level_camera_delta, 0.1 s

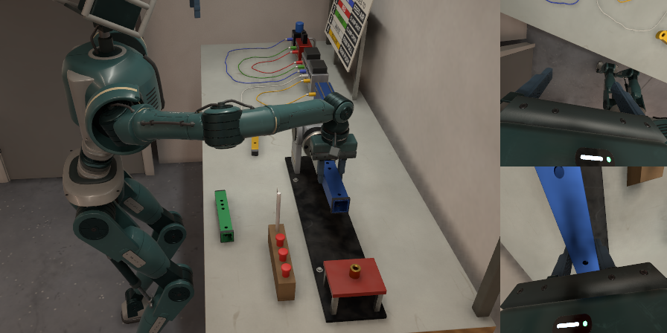R 212 794 1060, 1 100 -1, -100 1 -9, 40. L -200 598 1823, 0 100 0, 23 0 -97, 110. Base. Camera 943, 0 58 81, 100 0 0

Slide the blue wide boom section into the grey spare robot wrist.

R498499521500500500489 L500500500 B500500500
